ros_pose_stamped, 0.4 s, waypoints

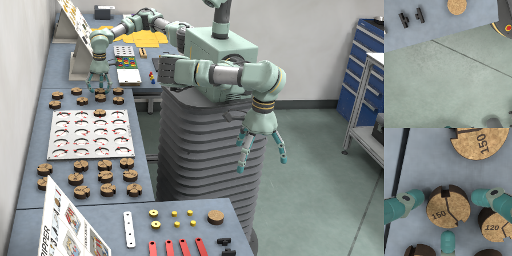R 346 -507 27, 0 0 -100, 41 91 0, 58, tips 0 -38 146, 32 18 147, -32 18 146. L 209 569 261, 0 0 -100, 0 -100 0, 142, tips 0 82 147, 71 -41 147, -71 -41 147. Base. Camera 903 1466 932, -42 -78 -47, -90 44 8
right_pose: {position: {x: 0.3456, y: -0.5071, z: 0.0274}, orientation: {x: -0.211, y: -0.977, z: -0.002, w: 0.001}}
right_gripper: {position: 0.0583}
right_thumb: {thumb_x: 0.0000, thumb_y: -0.0377, thumb_z: 0.1463}
right_index: {index_x: 0.0325, index_y: 0.0185, index_z: 0.1471}
right_middle: {middle_x: -0.0316, middle_y: 0.0181, middle_z: 0.1460}
left_pose: {position: {x: 0.2090, y: 0.5687, z: 0.2609}, orientation: {x: 1.000, y: -0.001, z: -0.002, w: 0.000}}
left_gripper: {position: 0.1421}
left_thumb: {thumb_x: 0.0000, thumb_y: 0.0820, thumb_z: 0.1466}
left_index: {index_x: 0.0711, index_y: -0.0411, index_z: 0.1465}
left_middle: {middle_x: -0.0711, middle_y: -0.0411, middle_z: 0.1465}
base: {forward: 0.0000, left: 0.0000, turn_left: 0.000}

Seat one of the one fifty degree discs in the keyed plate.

right_pose: {position: {x: 0.3455, y: -0.5071, z: 0.0259}, orientation: {x: -0.211, y: -0.978, z: -0.002, w: 0.000}}
right_gripper: {position: 0.0423}
right_thumb: {thumb_x: 0.0000, thumb_y: -0.0267, thumb_z: 0.1463}
right_index: {index_x: 0.0225, index_y: 0.0125, index_z: 0.1461}
right_middle: {middle_x: -0.0226, middle_y: 0.0131, middle_z: 0.1460}
left_pose: {position: {x: 0.2085, y: 0.5688, z: 0.2610}, orientation: {x: 1.000, y: 0.000, z: -0.001, w: 0.000}}
